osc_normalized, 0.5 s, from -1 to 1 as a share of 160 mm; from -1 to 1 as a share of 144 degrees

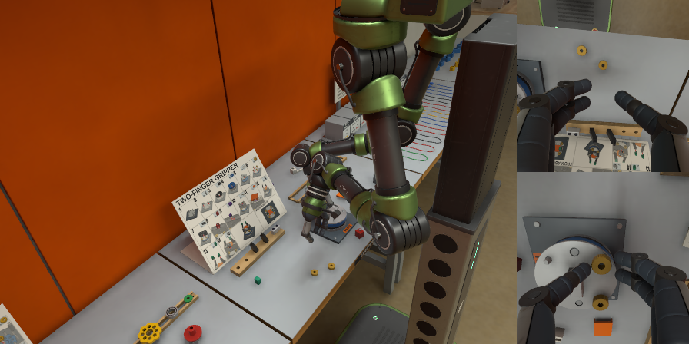R 374 -21 884, 3 2 -100, 99 12 3, 27, tips 0 -23 145, 12 21 147, -12 21 146. L 242 199 991, 0 0 -100, 0 100 0, 27, tips 0 23 145, 12 -21 146, -12 -22 147. Base. Camera -293 983 1883, 57 -60 -56, -76 -64 -10

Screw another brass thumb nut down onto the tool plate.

[0.009, -0.004, 0.002, -0.016, 0.008, 0.402, 0.57, 0.000, 0.000, 0.000, 0.000, 0.000, 0.000, 0.000, 0.000, 0.000, -0.003, -0.001, 0.001, 0.000, 0.000, 0.000, 0.57, 0.000, 0.000, 0.000, 0.000, 0.000, 0.000, 0.000, 0.000, 0.000, 0.000, 0.000, 0.000]
